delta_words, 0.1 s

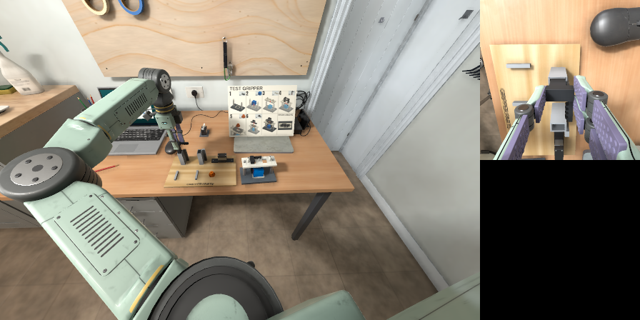R -264 424 527, -1 100 0, -2 0 100, 33. Base. Camera 554, 0 71 71, 100 0 0

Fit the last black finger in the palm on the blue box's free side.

R up 46 tipaway 0 close 10 B500500500
